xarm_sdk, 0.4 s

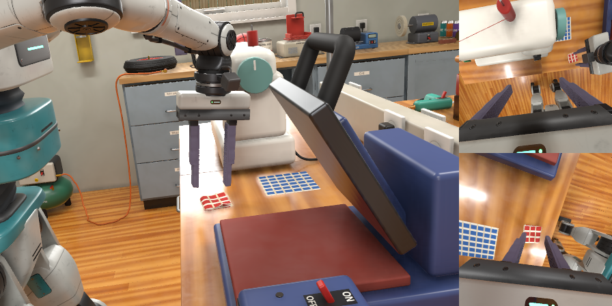R 460 -142 52, -13 -2 -99, -99 -11 13, 50. L 432 88 287, 0 0 -100, 0 -100 0, 128. Camera 433 -945 348, 8 95 -29, 99 -11 -9
right.set_servo_cartesian([460.0, -142.2, 52.0, 172.7, -0.4, -83.4])
right.set_gripper_position(332)
left.set_servo_cartesian([431.6, 88.1, 287.0, 179.9, 0.1, 0.1])
left.set_gripper_position(850)

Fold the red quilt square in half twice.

right.set_servo_cartesian([442.4, -144.6, 53.7, 178.1, -0.1, -83.4])
left.set_servo_cartesian([431.8, 88.2, 287.3, 180.0, 0.0, 0.1])
